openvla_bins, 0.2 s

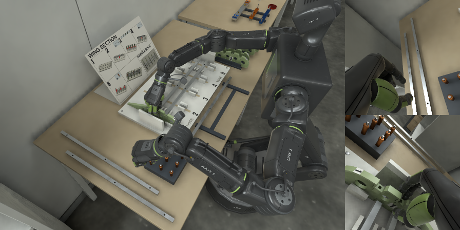R -76 -21 1072, -5 63 78, -48 66 -57, 19, tips 15 30 124, 24 64 125, 6 63 125, -10 41 61, -22 40 56. L -85 153 768, -1 63 78, 96 21 -15, 12, tips 15 -28 125, 15 -65 125, 7 -44 74, -10 -40 66, -21 -39 60. Base. Camera 884, 0 -62 -78

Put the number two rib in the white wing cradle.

128 117 115 128 128 128 53 128 128 128 128 128 128 128 129 129 128 128 129 128 128 130 128 128 128 128 128 128 29 128 128 128 128 128 128 128 128 128 128 128 128 128 128 128 128 128 128
